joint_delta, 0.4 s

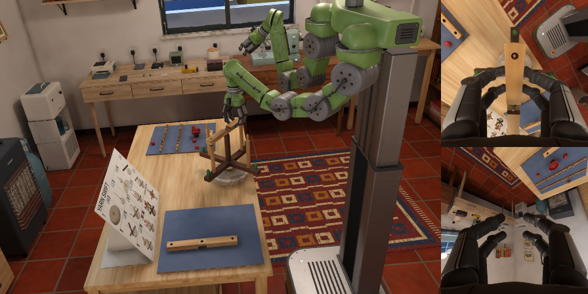R joints 67 21 34 105 134 156 13, 355 -648 471, 54 -47 -70, 66 76 0, 30, tips 18 -23 146, 18 23 146, -18 23 147, -18 -23 147. L joints -49 40 21 53 119 149 129, 454 -235 256, 1 0 -100, -77 63 -1, 23, tips 19 19 146, 18 -20 146, -18 -20 146, -18 19 146. Torso joints 832. Base. Camera 530 1345 1032, 0 -87 -50, -100 4 -7

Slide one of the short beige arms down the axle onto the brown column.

R500500500500500500500499t500500500m500499500r500500500 L500501472512526466527485t500476489i500535481m500534482r500467484 B500500500
